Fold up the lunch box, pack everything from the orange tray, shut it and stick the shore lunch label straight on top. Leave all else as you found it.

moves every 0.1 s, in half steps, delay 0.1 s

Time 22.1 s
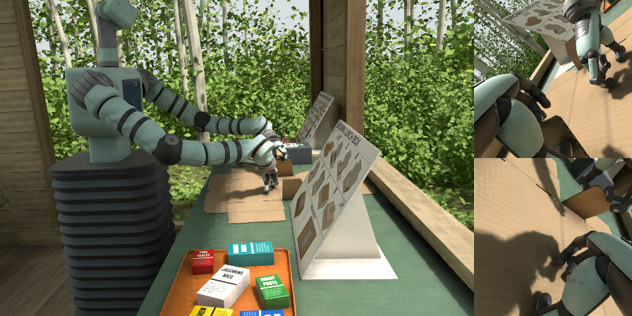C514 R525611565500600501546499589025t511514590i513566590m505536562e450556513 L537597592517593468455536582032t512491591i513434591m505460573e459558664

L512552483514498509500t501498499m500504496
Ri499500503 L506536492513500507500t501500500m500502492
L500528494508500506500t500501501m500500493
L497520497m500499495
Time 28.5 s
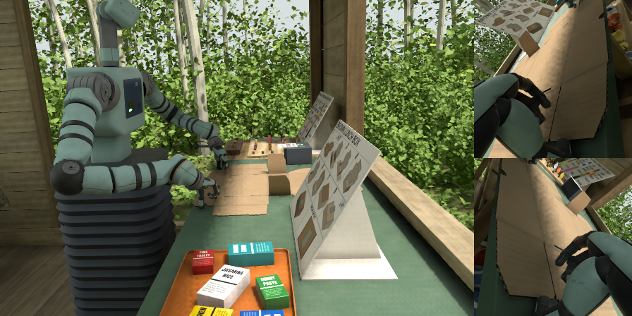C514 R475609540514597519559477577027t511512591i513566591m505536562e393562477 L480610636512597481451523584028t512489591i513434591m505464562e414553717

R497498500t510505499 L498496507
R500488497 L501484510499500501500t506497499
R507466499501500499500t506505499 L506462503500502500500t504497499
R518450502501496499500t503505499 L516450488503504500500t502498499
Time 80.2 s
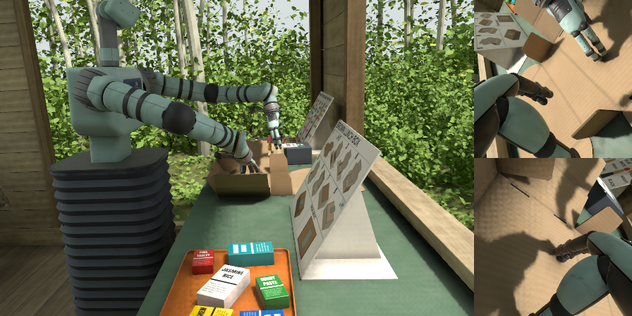C514 R507607584501600503548497588081t513491602i518589604m504590605e459533506 L535578617521596517499483599081t513511603i518412604m504411605e470529676

hold
Rt497504500 L504504499t500493502i500502501m500502500
Rt497503500 L508510500t500487501i500508501m500508500
L510514502t500484501i500512501m500512500
L508514500t500488500i500512500m500512500
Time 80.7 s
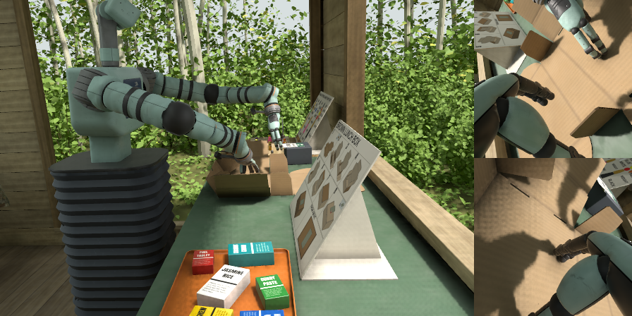C514 R507607584501600503548497588081t513491602i518589604m504590605e459533506 L536580617521596517499483599073t513502605i518417606m504416605e470530675

Rm500482502 L508514500t500489500i500510500m500512500
L508516500t500488500i500510500m500512500
L506520500t500487500i500511500m500512500
L503522500t500490500i500510500m500512500
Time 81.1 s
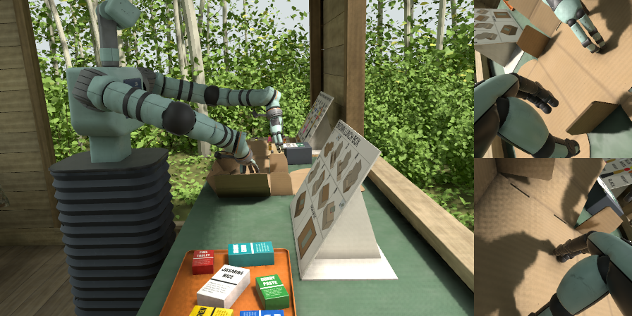C514 R507607584501600503548497588081t513491602i518589604m503590605e459533506 L538584617521596517499483599044t513487605i517431606m504431605e470531673

L501528499t500497500i500505500m500505500
L500536497t500497500i500506500m500505500
L502538496t500496499i500505499m500502500
L500534497t501483496i500512497m500506499
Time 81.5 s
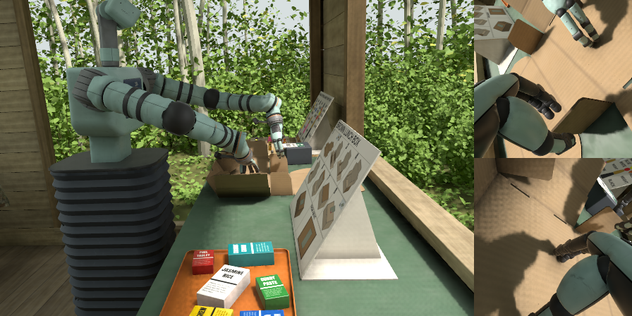C514 R507607584501600503548497588081t513491602i518589604m503590605e459533506 L538591617521596517499483599028t513481605i517440606m504440605e470535671

L500520497t500498500i500503500m500501500
Lt501490497i500507498m500504498
Lt500508501i500495501m500499500
hold
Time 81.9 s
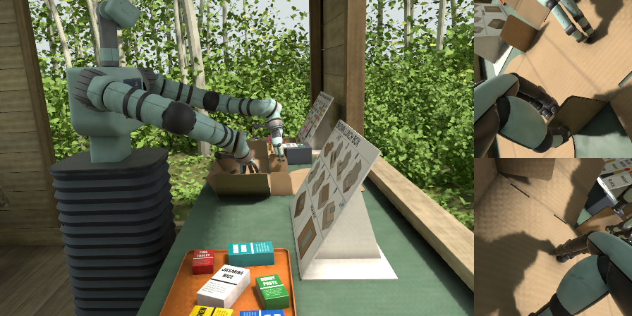C514 R507607584501600503548497588081t513491602i518589604m503590605e459533506 L538595617521596517499483599013t513471603i517448604m504444604e469537670

Lt499508502m500499501
Rm501482501
hold
Lt500495500i500504500m500504500
Lt500494500
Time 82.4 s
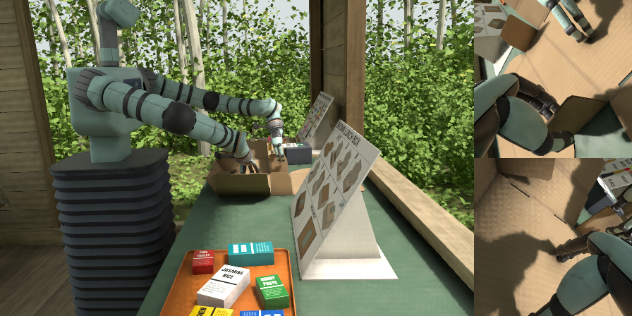C514 R507607584501600503548497588081t513491602i518589604m504589605e459533506 L538595617521596517499483599024t513479605i517442605m504443605e469537670

Rt496504500m500483502 Lt500494500i500504500m500505500
Lt500495500i500504500m500505500
Lt500496500i500504500m500505500
Lt500496500i500504500m500505500
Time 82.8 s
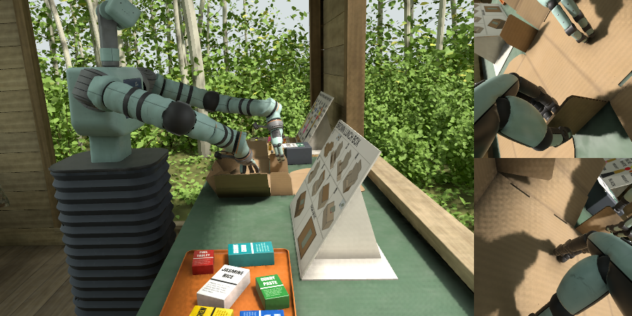C514 R507607584501600503548497588081t513491602i518589604m503590605e459533506 L538595617521596517499483599013t513473605i517447605m504448605e469537670

Lt500495500i500505500m500505500
Rm501482503 Lt500495500i500505500m500505500
Rt497504501 Lt500495500i500505500m500505500
Lt500500499i500505500m499500500
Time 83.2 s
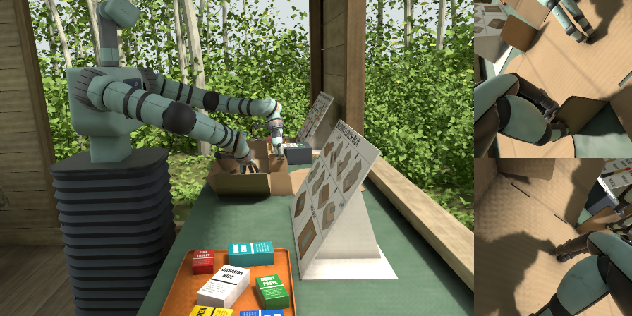C514 R507607584501600503548497588081t513491602i518589604m503590605e459533506 L538595617521596517499483599003t513468605i517452605m504454605e469537670

Lt500495498i500503499m500502499
Lt502483493i499508496m500505497
Lt503473487i499514492m501509495
Lt504471485i499517491m501510494
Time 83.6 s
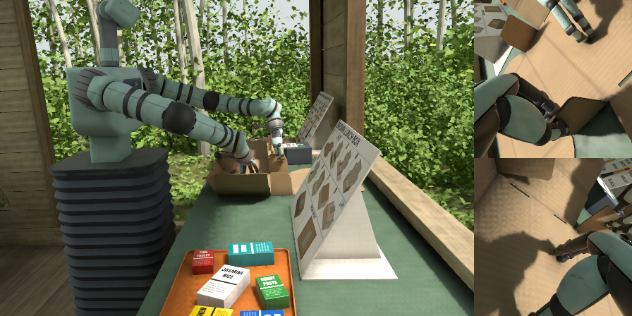C514 R507607584501600503548497588081t513491602i518589604m504590605e459533506 L538595617521596517499483599000t513467604i517455605m503455605e469537670

hold
Rt497503500 Lm500510495
hold
Rm500483502 L499496499
Rt496503500 L487488498500500497500
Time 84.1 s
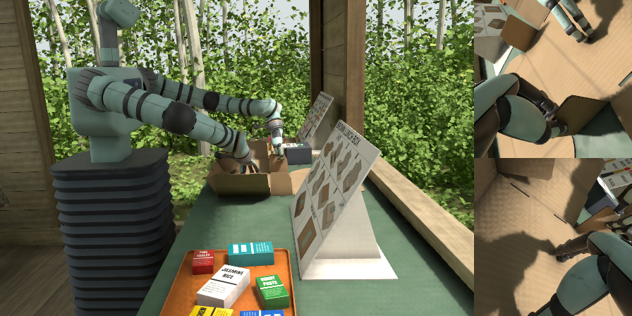C514 R507607584501600503548497588081t513491602i518589604m504590605e459533506 L538595617521596517499483599000t513466604i517456605m505455605e469537670

L473482498500500494500
L460482499500500492500e484494553
L453484500499500490500
L446492501499500490500
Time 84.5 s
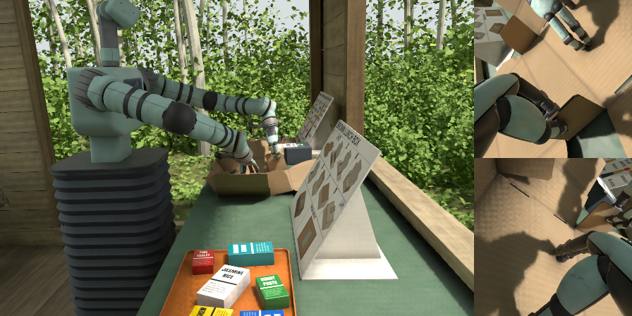C514 R508607584501600503548497588081t513491602i518589604m504589605e459533506 L534592617526595517498483599000t513465604i517456605m504455605e467537678

L441500501500500492500
L439506500499500493500
L442512500499500493500
L449518501499500493500
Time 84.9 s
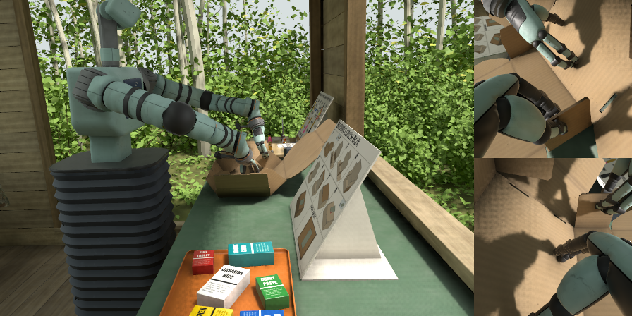C514 R507607584501600503548497588081t513491602i518589604m504589605e459533506 L523591618534593516496484599000t512466604i517456605m504455604e462538689

Rm499484503 L458524502500500494500
L467524501502500496500
L476520501500500497500
L486512500
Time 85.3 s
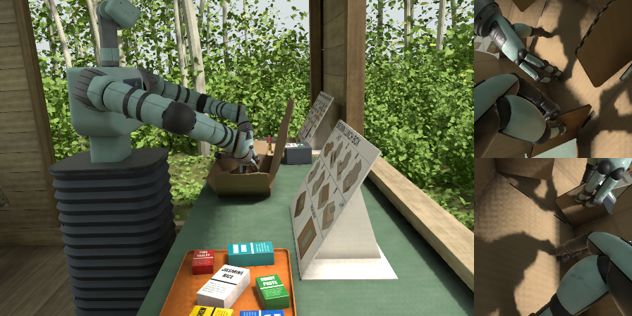C514 R507607584501600503548497588081t513491602i518589604m504589605e459533506 L514595618540590516495485599000t511466604i517456605m504456604e456541694

L493506498
hold
Rt497503500m499484502
hold
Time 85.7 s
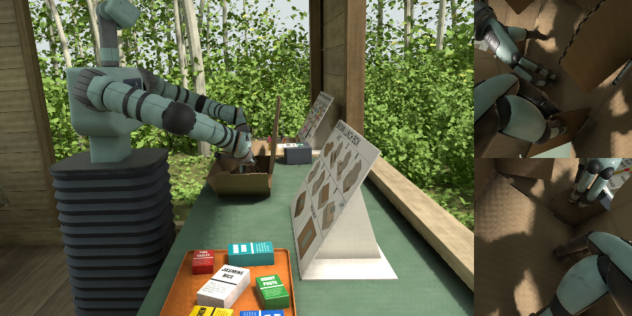C514 R507607584501600503548497588081t513491602i518589604m504589605e459533506 L513597618541590515495486599000t511466604i517456605m504456604e455543695

Lt507472485m500509496
hold
Rt498503501m499485502
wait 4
Rm499486502
hold
hold
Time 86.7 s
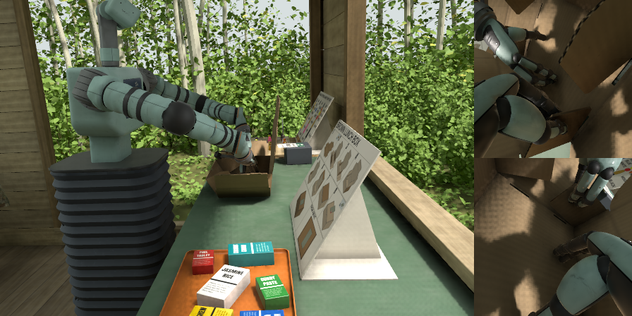C514 R507607584501600503547497588081t513491602i518589604m503590605e459533506 L513597618541590515495486599000t512466604i517456605m505456604e455543695

hold
Rm499486502
Rt499503500
hold
Rm499487502
hold
hold
hold
Lt508472485m499508497
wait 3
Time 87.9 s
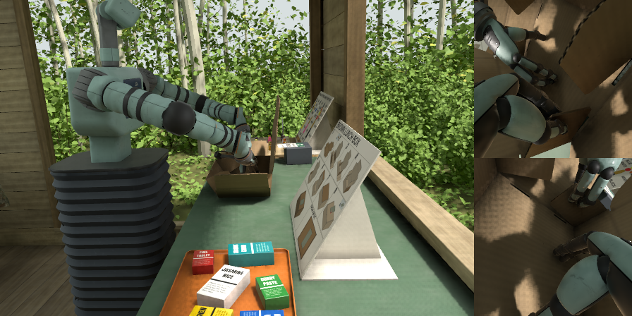C514 R507607584501600503547497588081t513491602i518589604m503590605e459533506 L513597618541590515495486599000t512466604i517456605m503455605e455543695

Rm499487503
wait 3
Rt500502500
hold
hold
Rt499505503i500499500m499488502 L497506500
Rt500513503i500494501m500490500 L497510500t509464477i499522487m502511495
Rt500512503i500489501m500487500 L497512500t509463475i499523486
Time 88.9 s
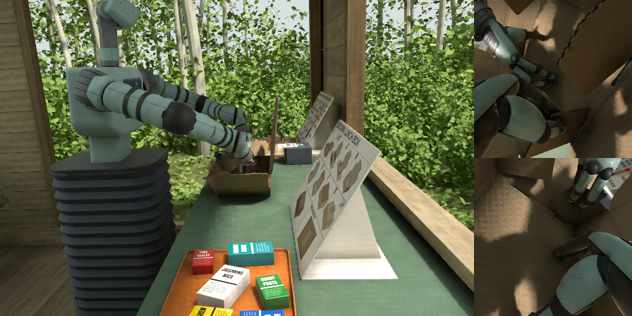C514 R507607584501600503547497588081t513492603i518588605m503589605e459533506 L512597618541590515495486599000t512466604i517456605m503455605e455543695

R496518490t500516501i500486500 L499514499t509462474m501512494
R490498487500506500500i500488500m500486501 Lm498514492
R483472485504514499500i500493500m500485501
R478438488507520496500t501507500i500495500m500489500 Lm503511494
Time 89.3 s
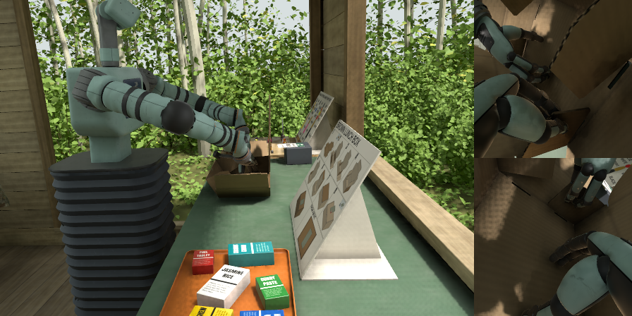C514 R506606582500600502550498586061t512503604i518574605m503579605e459532505 L512599618541590515496486599000t513465604i517456604m502456605e455544695

R468418489509526495500t500503500m500495500
R459428495510528493500t500508500i500494500
R450448500512526492500t501522497i500486499m500495499 Lm498514492
R436464505510526490500t500499500i500501500m500499500
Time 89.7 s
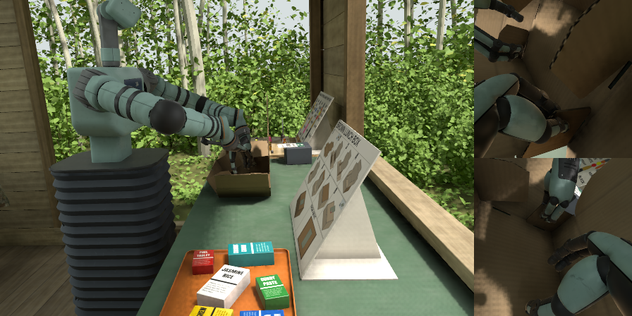C514 R499592581506599508566490575047t513511604i518569605m503572605e454530494 L512599618541590515495486599000t514465604i517456604m507455605e455543695

R422472508510528488500
R412476512512528486500 Lm501511494
R409480517512528486500
R420486515510528485500e464576517
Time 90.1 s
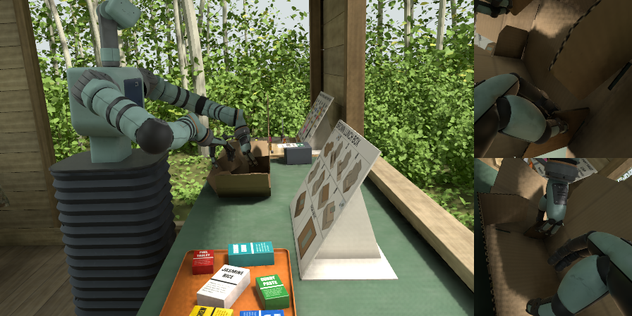C514 R480585583520597515579475556050t512509604i518571605m503571605e443546490 L512599618541590515496486599000t513465604i517456604m501456604e455544695

R437492510510528485500 Li498524485m503510495
R459506503509528483500
R479520498508528482500
R493534496506524483500e460548516 Lm500512493
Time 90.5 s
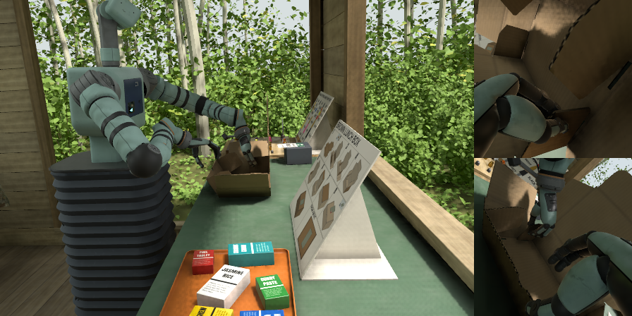C514 R472585584533593517585463538050t512508604i518571605m503571605e436558494 L512599618541590515496486599000t514465604i518456605m505455605e455543695

R504542496505516485500e473528509
R521534496502508490500e493508501
R538518497e514488498
R547500497498500504500e528476498 Lt507463474m501511494
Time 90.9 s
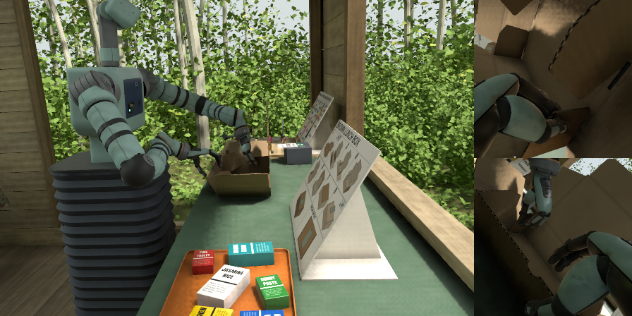C514 R476593583543589515585455528050t512508604i518571605m503571605e431564496 L512599618541590515495486599000t513465604i518456605m503456604e455544695

R544486497497500511500e534472501
R540484498494500517500e537472504
R537486498492500518500e538472508
R533490499494500517500t500501500
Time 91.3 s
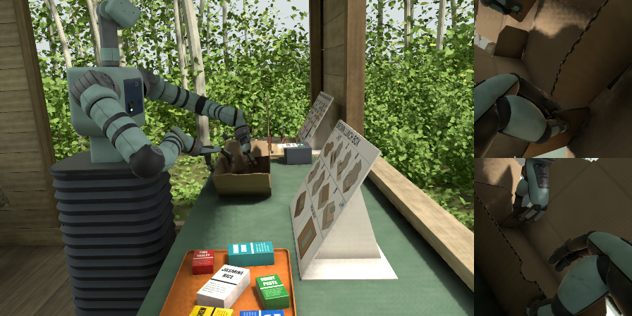C514 R484591582534593513588464529052t513507604i518571605m503571605e437560497 L512599618541590515495486599000t513465604i518456605m503456604e455544695

R527492499495500515500t500502500
R514494500
Rt500503500
R499496501500500500500t500504500
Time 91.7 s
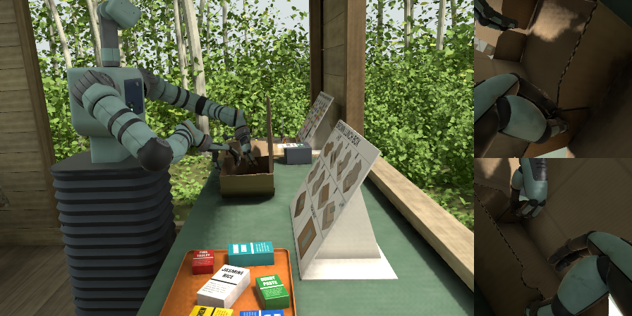C514 R489591582526596510591472530052t512506604i518571605m503571605e442555498 L512599618541590515495486599000t513465604i518456605m503456604e455544695

hold
Rt501504501
hold
hold
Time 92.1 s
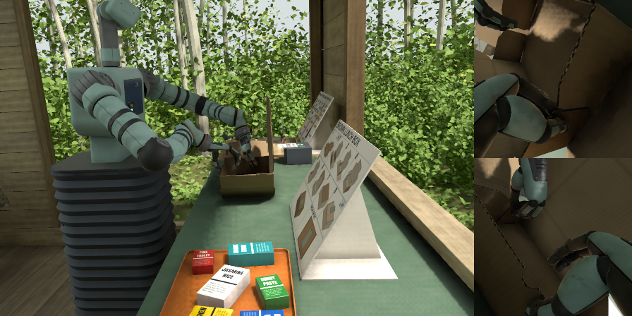C514 R489591582526596510591472530051t513508605i518571605m503571605e442555498 L512599618541590515495486599000t513465604i518456605m503456604e455544695

R497498500t501503500
R494496500
hold
Rt500502500
Rt500501500
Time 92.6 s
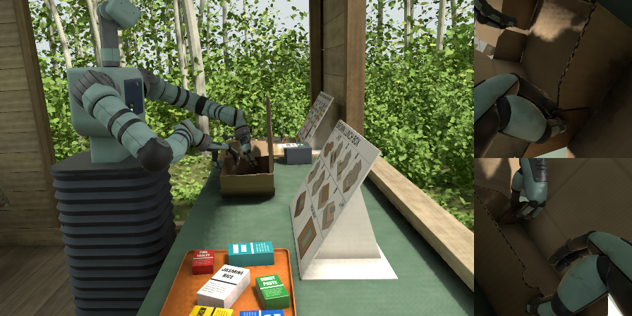C514 R488590582526596510591472530049t513509605i518571605m503571605e442556498 L512599618541590515495486599000t513465604i518456605m503456604e455544695

hold
L499504501502500496500
L497504500500500486500
Rt499500499 L496504501499500476500
L496504501498500472500
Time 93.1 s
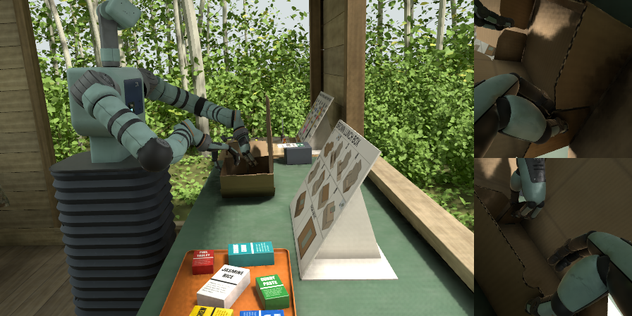C514 R488590582526596510591472530049t513509605i518571605m503571605e442556498 L512599618547587515494486599000t513465604i518456605m503456604e454545696

L496504498499500470500
Rt499500500 L496504498501500469500
L496504498499500467500
Rt500499500 L494504500498500469500
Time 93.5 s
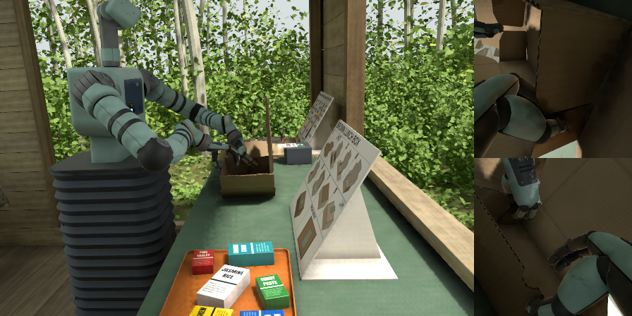C514 R488590582526596510591472530050t513509604i518571605m503571605e442556498 L513599618566574514492489599000t513465604i518456605m503455605e447552698

L496506501498500469500
L494506500499500467500
L494506500501500469500
R499498499 L496506501499500473500
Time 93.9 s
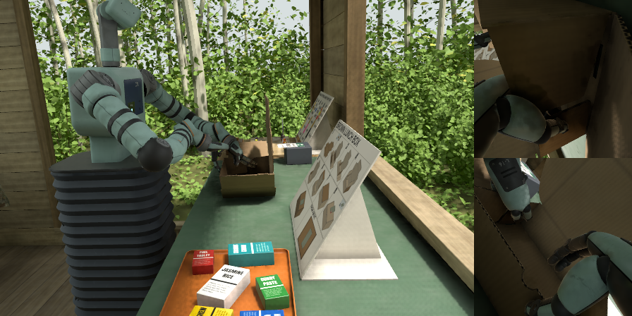C514 R488590582526596510591472530051t513507604i518571605m503571605e442556498 L513598618581557512490493599000t513465604i518456604m503455605e438561698

L496504501499498479500
Lt506463475m501512493
L499506501502500493500
hold
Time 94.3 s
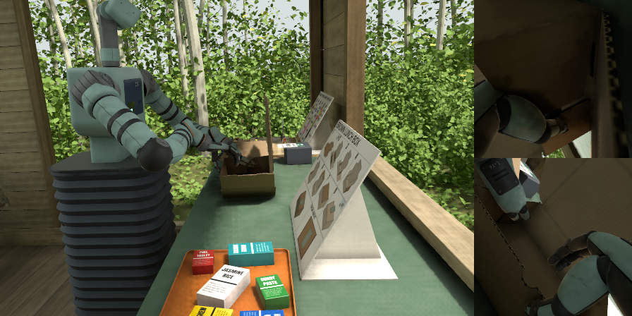C514 R488590582526596510591472530051t513508604i518571605m503571605e442556498 L513598618586550513488495599000t513465604i518456604m506455605e432566697

L497506503
R496490496500496500500
R491466484502482496500
R488452473503470494500
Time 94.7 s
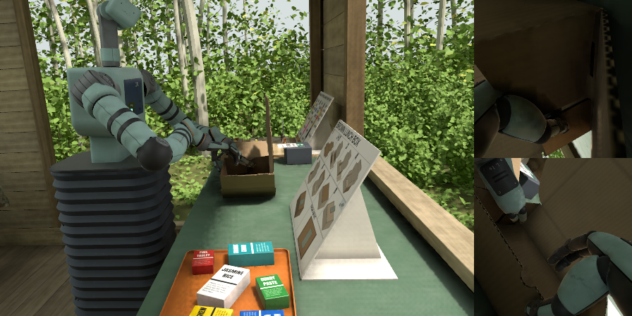C514 R488589581526596511590472533051t513508604i518571605m503571605e442555497 L513598618586550512489495599000t514465604i518457604m508456605e432566697

R495460463500466497500
R504472458496466501500 Li497523486m497513493
R514480457493466504500e496410449
R520484457491466505500e497406459
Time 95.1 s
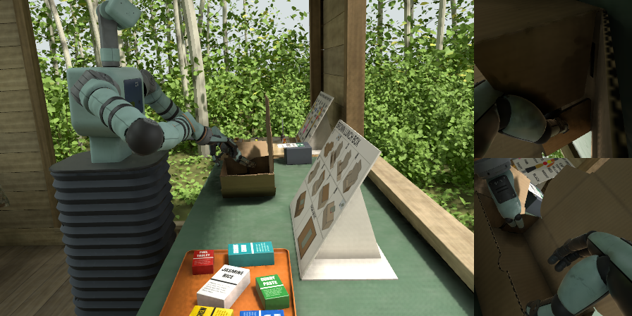C514 R488582574524596516579471555051t513508604i518571605m503571605e440540484 L513598618586550512489495599000t513465604i518457604m505456605e432566697

R522486454491468508500
R525486451493468510500 Lt507463475m501511494
R527488447491466511500
R528488443491468511500
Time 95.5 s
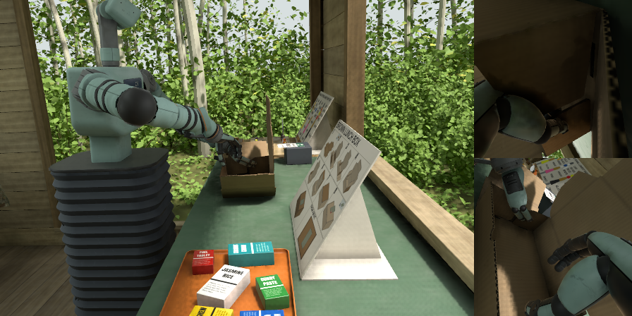C514 R493580563514598514564480575051t513508604i518571605m503571605e440521477 L513598618586550512489495599000t513465604i518457604m503456605e432566697

R528486440493474510500
R529484437493478507500e496450501
R520482431494480506500e475504480 Le487512495
R508482421498482504500e464524471
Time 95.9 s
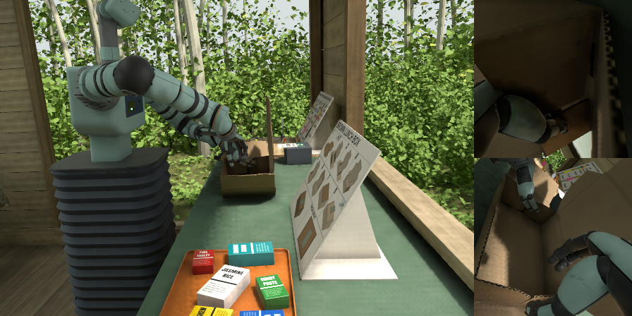C514 R499577550506599511549488586051t513508604i518571605m503571605e440503477 L513598618586550512489495599000t513465604i518457604m503456605e432565697

R504482411503484500500
R503476404507488496500 Lt506463475m501513492
R498482402511494495500
R500488404514496495500
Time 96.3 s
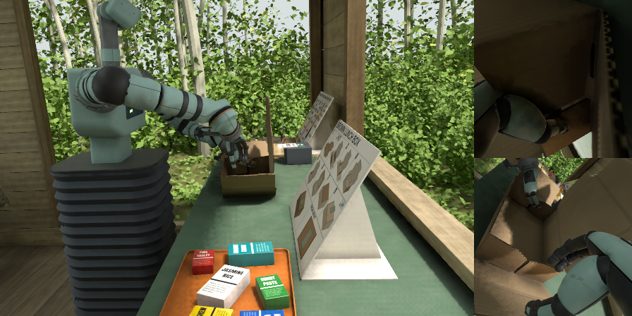C514 R500573530506599515540484590051t513508604i518571605m503571605e429507469 L513598618586550513489494599000t513465604i518457604m504456605e432566697

R500512412514502495500e461542482
R498540422513508493500e458562485
R494538448509508495500e469550491
R495516480
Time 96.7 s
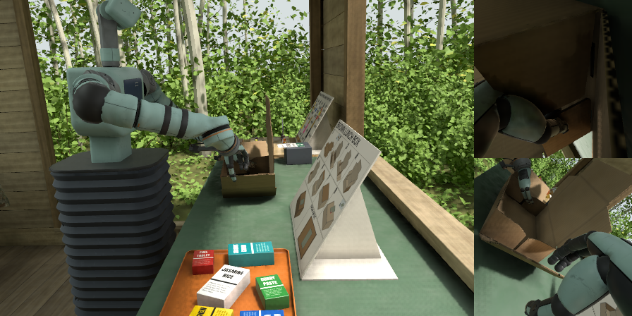C514 R500578512511596525541473587051t513508604i518571605m503571605e419516465 L513598617586549512489495599000t513465604i518457604m506456605e432566697

hold
hold
hold
hold
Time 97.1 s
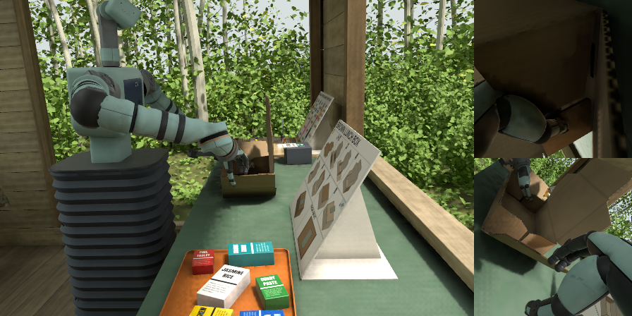C514 R499579511511596525541472587051t513508604i518571605m503571605e417518464 L513598618586549512489495599000t513465604i518457604m506456605e432566697

hold
R498496504
hold
hold
R499522501e500526503
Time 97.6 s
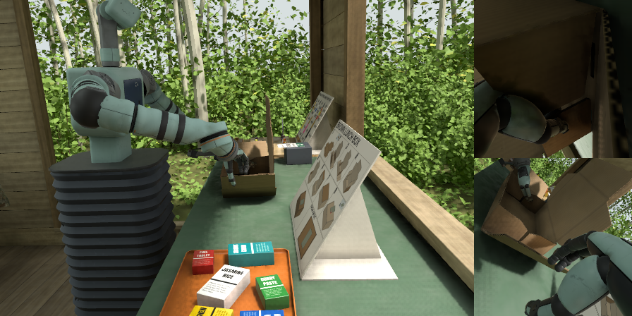C514 R499579511511596525542472587051t513508604i518571605m503571605e417518464 L513598617586549512489495599000t513465604i518457604m506456605e432566697

R500548500503500500500e498554507
R500552500504500499500e498562510
R500546503506500497500e497556511
R501530518506502497500e497548511
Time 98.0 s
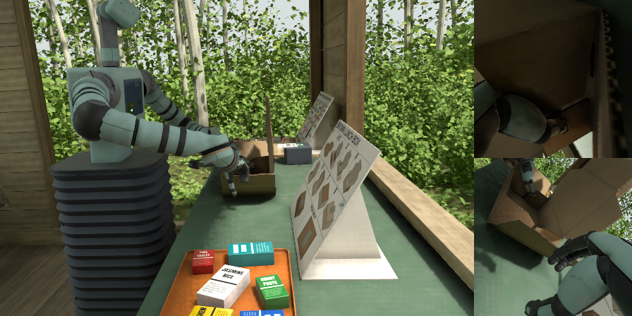C514 R500589511512595528541470586051t513508604i518571605m503571605e417530466 L513598617586549512489495599000t513465604i518457604m506456605e432566697

R499510534504500496500e495538510 Lt507463475
R497490544504498496500e498526507
R499476548506494497500
R503472552507490496500
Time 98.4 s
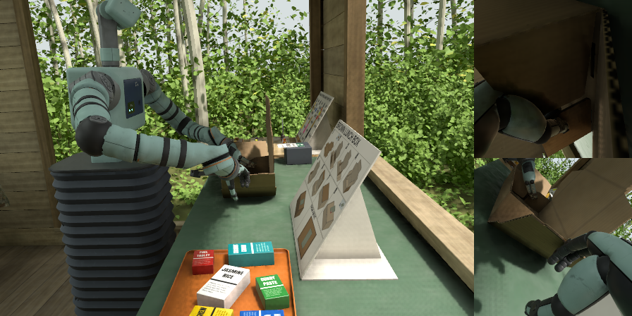C514 R500591517514594531540466585051t513508604i518571605m503571605e416536468 L513598617586549512489495599000t514465604i518457604m506456605e432566697

R506468555510488496500
R504470560513484496500
R502472567514480495500e526532525
R505476569513480496500e530534529
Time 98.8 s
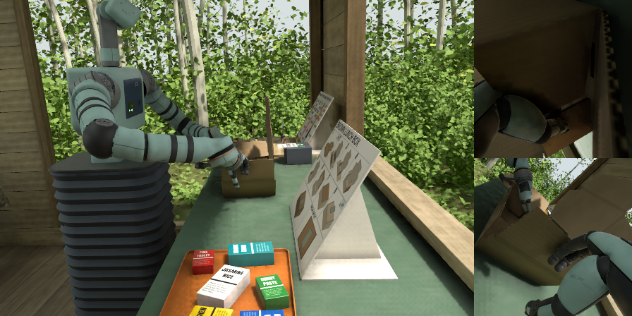C514 R501585529513591539531459586051t513508604i518571605m503571605e420538470 L513598617586549513489495599000t514465604i518457604m506456605e432566697

R507478568511480497500
R505486567507484499500 Lt507462474i497522486m499514491
R503494564501488499500m500501501
R500500558496492498500 Lm499513492
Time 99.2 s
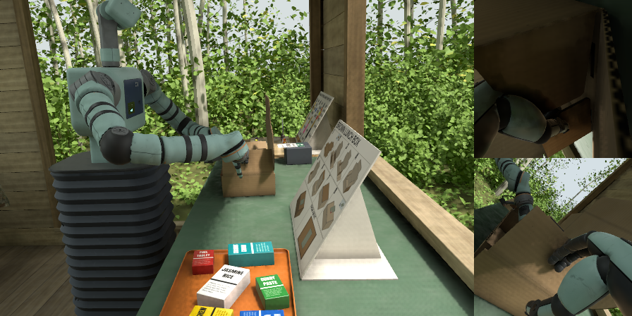C514 R502581544508587548518451585050t513508604i518570605m503570605e428544476 L513598617586549512489495599000t514465604i518456604m505456605e432566697

R501506554490494501500 Li497522487m501511494
R502522548483494502500m500499500
R500538541477494502500i501503501
R499546528474492502500 Lm500513492
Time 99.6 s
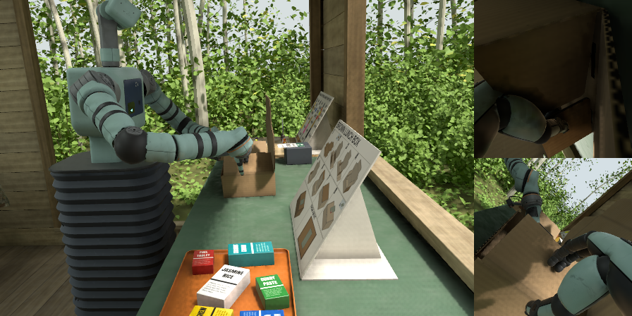C514 R503585557505591540513459590050t513508604i517569605m503570606e436544483 L513598617586549513489495599000t514465604i518456604m505456605e432566697

R500548517472492502500m500501500
R500542508469492502500e535480522
R500534503467492503500m500501500 Lm502510494
R501526499467494503500i499499500
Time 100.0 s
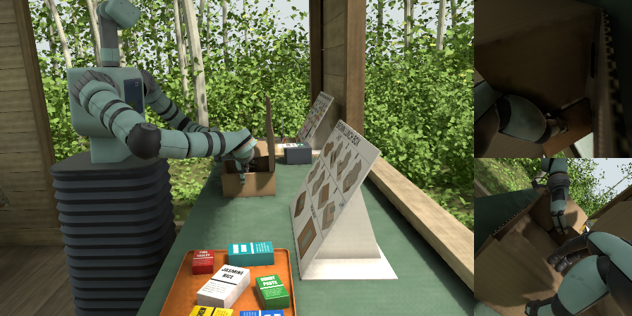C514 R503594559501597523508477597051t513508604i518571606m503571605e441542486 L513598618586549513489495599000t513465604i518456604m502456605e432566697

R503522494466496502500
R507518490466498502500 Lm499513492
R510516490469500502500i500499499
R507510493480500499500m500499500
